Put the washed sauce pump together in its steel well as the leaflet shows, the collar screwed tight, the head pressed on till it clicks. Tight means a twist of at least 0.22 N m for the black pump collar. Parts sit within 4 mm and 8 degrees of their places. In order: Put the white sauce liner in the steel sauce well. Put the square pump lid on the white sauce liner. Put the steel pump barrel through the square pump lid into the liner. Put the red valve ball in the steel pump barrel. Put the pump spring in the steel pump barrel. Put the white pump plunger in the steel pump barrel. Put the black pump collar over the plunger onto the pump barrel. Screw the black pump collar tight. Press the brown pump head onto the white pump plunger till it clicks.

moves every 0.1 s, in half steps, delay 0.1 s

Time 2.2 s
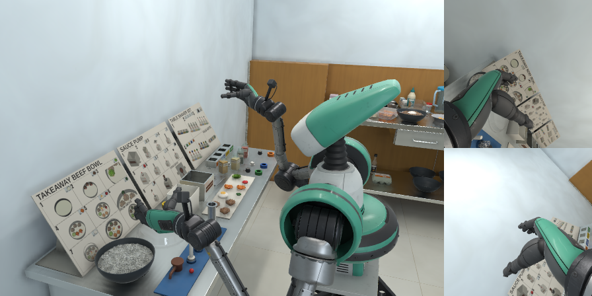C521 R506572596401492513515474595096t515488623i521606624m504606625r487607622l472604602e571662591 L458625475483491598595471514096t515512623i521394624m504394625r487393622l472396602e539687405

hold
R502494499e492500491 L500494500
R503484497e478500472 L502484499e500488506
R503468497501500502500e472492456 L502470499e504476510
R503458497e474480449 L503458497e505464512
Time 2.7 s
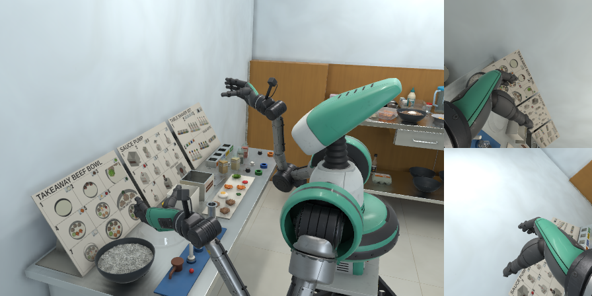C521 R506569596401492513515474595096t515488623i521606624m504606625r487607622l472604602e567661586 L458622475483491598595471514096t515512623i521394624m504394625r487393622l472396602e539684406

R503448497e474466449 L504448499e501456510
R502442499e469456450 L503442500500500500500e494452508
R500446500e479458457 L500448500e497452505
R498456501e491462465 L497456500e504456505
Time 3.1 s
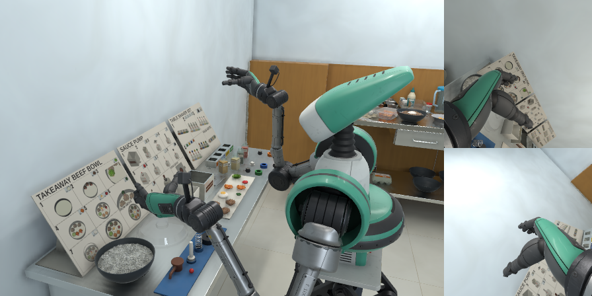C521 R507557595401491513515473595096t515488623i521606624m504606625r487607622l472604602e562653576 L458610474483490598595471514096t515512623i521394624m504394625r487393622l472396602e538675408

R500460500e496464469 L498460501e507456505
R500458500e494462468 L500458500e507456505
R500458500e494460468 L500458500e504456505
R499458498e493460471 L500458500e504456505
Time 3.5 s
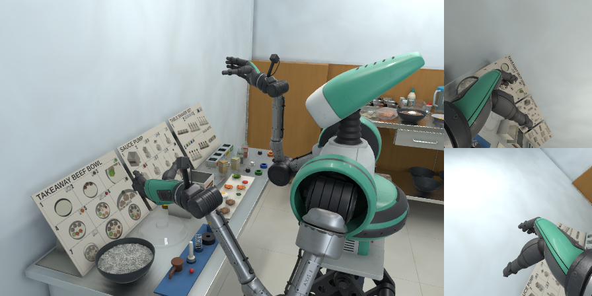C521 R507549596401492513515473595096t515488623i521606624m504606625r487607622l472604602e560645569 L458601475483490598595471514096t515512623i521394624m504394625r487393622l472396602e539665409

R497456500e492458470 L500456500e502456506
R498456501e491456468 L500456500e502456506
R498458501e492458467 L498458501e504456505
R500460500e492460464 L498460501e504456505
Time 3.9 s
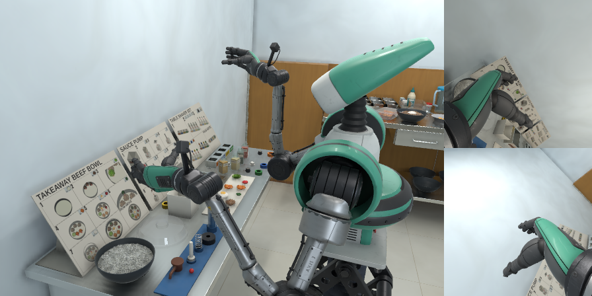C521 R506540596401492513515474595096t515488623i521606624m504606625r487607622l472604602e559636563 L458592475483490598595471514096t515512623i521394624m504394625r487393622l472396602e540656410

R499460498e490458461 L500460500e505458506
R499464498e491462460 L500466500e509460508
R498474501e494470457 L499476498e514466507
Re494482460 Le511482506
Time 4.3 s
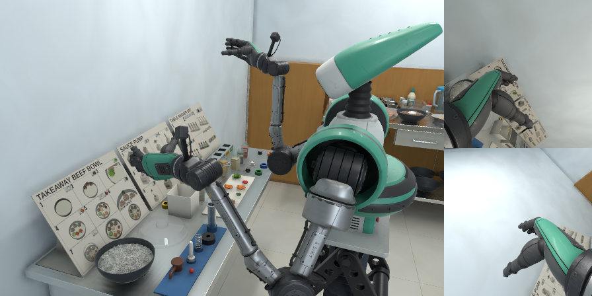C521 R506532596401492513515474595096t515488623i521606624m504606625r487607622l472604602e557628555 L458585475483490598595471514096t515512623i521394624m504394625r487393622l472396602e541648411

L500498500
hold
hold
hold
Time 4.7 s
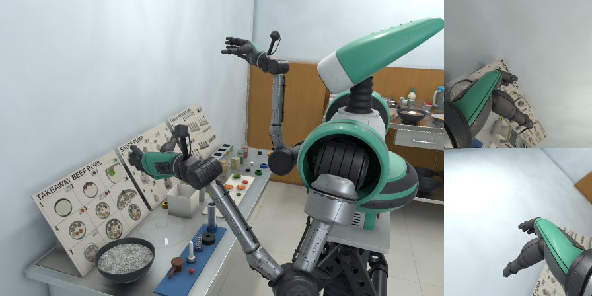C521 R506533596401492513515474595096t515488623i521606624m504606625r487607622l472604602e557628552 L458585475483491598595471514096t515512623i521394624m504394625r487393622l472396602e542648412

hold
B504501508
B512502525
B520503542
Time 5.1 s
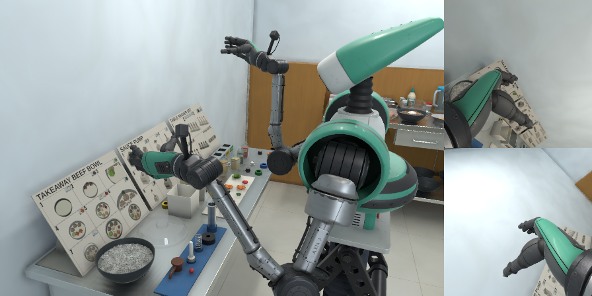C521 R503532594401491510512474596096t515488623i521606624m504606625r487607622l472604602e552627551 L458584471480490597594471517096t515512623i521394624m504394625r487393622l472396602e542648411

R484502500 B523504551
B522504549
B517503537
B509502518
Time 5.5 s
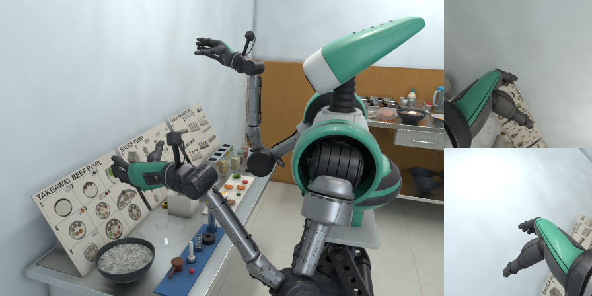C521 R478533584400492498500474596096t515488623i521606624m504606625r487607622l472604602e538627548 L449586457468491594591471528096t515512623i521394624m504394625r487393622l472396602e543648408

hold
hold
hold
hold
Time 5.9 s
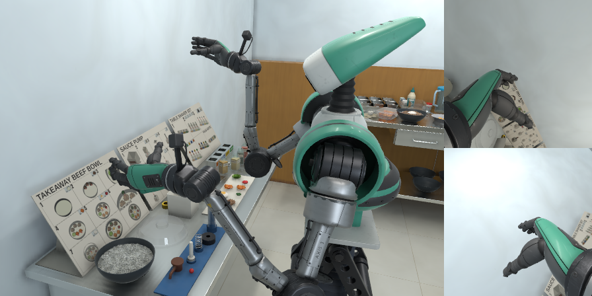C521 R478532582400491497499474596096t515488623i521606624m504606625r487607622l472604602e534627547 L451584454467490594591471530096t515512623i521394624m504394625r487393622l472396602e543647406

hold
hold
hold
R507496499
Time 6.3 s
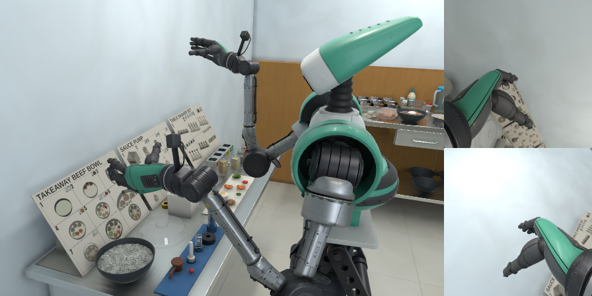C521 R476533582400492497499474596096t515488623i521606624m504606625r487607622l472604602e534627547 L449585454467491594591471530096t515512623i521394624m504394625r487393622l472396602e543648407

hold
hold
R494500502500498497500e501498513
R494508505499496493500e504500529
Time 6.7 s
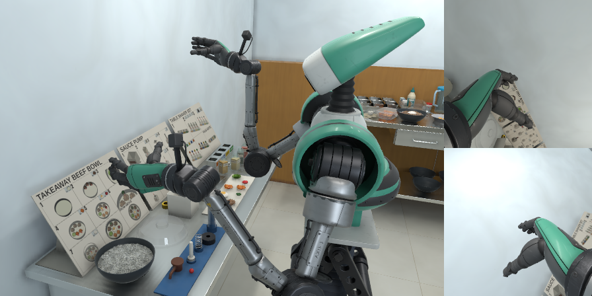C521 R477532582400492496498474596096t515488623i521606624m504606625r487607622l472604602e534627548 L450585454467490594591471530096t515512623i521394624m504394625r487393622l472396602e543647407

R492540512498488486500e526514560
R492576518497480476500e554532589
R492600521498476467500e577536603
R492608521500474463500e581532586
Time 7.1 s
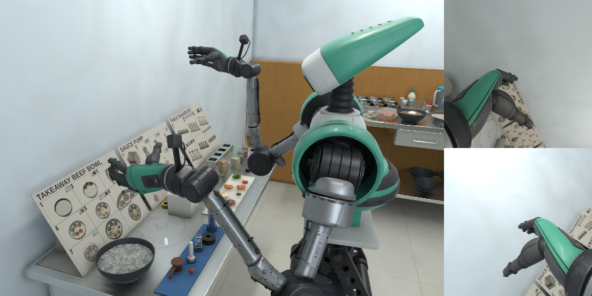C521 R475543584401504487486476596096t515488623i521606624m504606625r487607622l472604602e539630558 L450585454467490594591471529096t515512623i521394624m504394625r487393622l472396602e543648407

R490610519502472463500e570528553
R488610516505472464500e558526529
R486610515508472464500
R486610515508474464500
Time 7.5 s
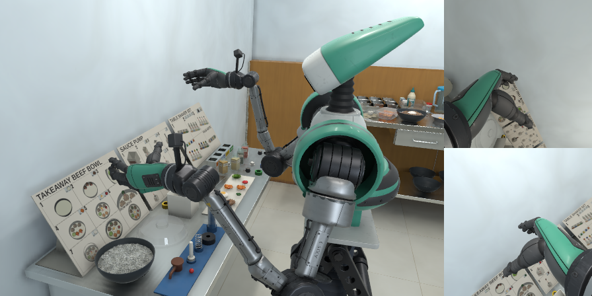C521 R473567587410530469462480590096t515488623i521606624m504606625r487607622l472604602e554637571 L450585454467490594591471529096t515512623i521394624m504394625r487393622l472396602e543648407

R488610516511474464500
R486610517512474465500
R485610516515472468500
R485608513516474467500 L500500500
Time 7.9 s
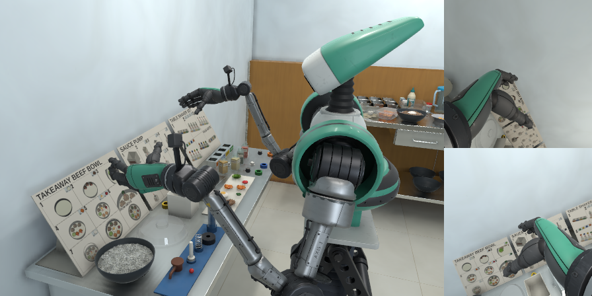C521 R470594590431556455438486578096t515488623i521606624m504606625r487607622l472604602e565640575 L450585454467490594591471530096t515512623i521394624m504394625r487393622l472396602e543648406

R485608510518474469500
R485610508519474470500
R487612506523474472500
R487610506524474473500
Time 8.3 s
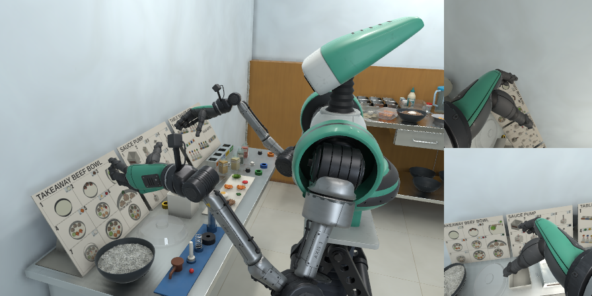C521 R468617591454575453422492562096t515488623i521606624m504606625r487607622l472604602e570640579 L450585454467490594591471530096t515512623i521394624m504394625r487393622l472396602e543648407

R487610503526474475500
R484612500527474476500
R486612496528474478500
R488612495528474478500
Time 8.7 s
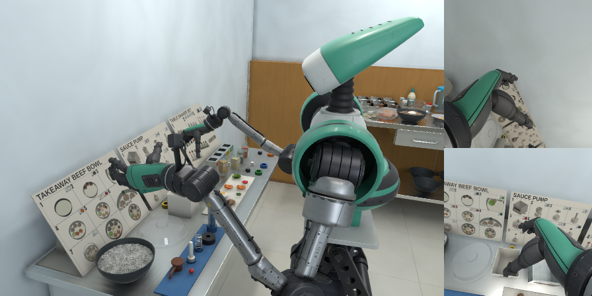C521 R466642592477590462411496545096t515488623i521606624m504606625r487607622l472604602e572638582 L450585454467491594591471530096t515512623i521394624m504394625r487393622l472396602e543648407

R489610491528476481500
R488608486527478485500
R492596485519486491500
R495576486
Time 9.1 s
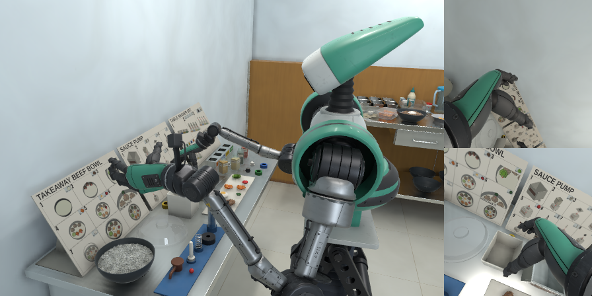C521 R464664590493597476405501530096t515488623i521606624m504606625r487607622l472604602e571639581 L450585454467491594591471530096t515512623i521394624m504394625r487393622l472396602e543648407

R498544491
hold
hold
hold
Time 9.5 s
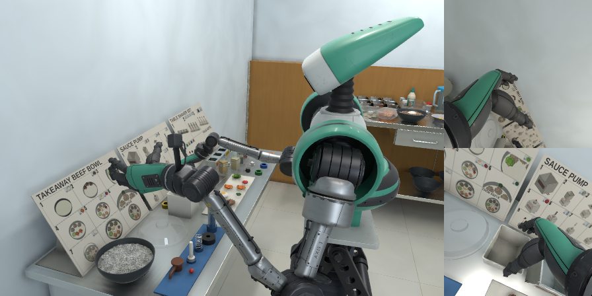C521 R463670589493597477405500530096t515488623i521606624m504606625r487607622l472604602e572640579 L450585454467490594591471530096t515512623i521394624m504394625r487393622l472396602e543648407

R500500500
hold
Rt500497499i500504498m500502499
Rt499489495i500513494m500508496r500505498l500502499
Rt499482490i500519488m500515491r500509495l499507495
Rt503480486i500519486m500515489r500518488l498515488
Rt502486488i500513489m500515488r500518486l498516485
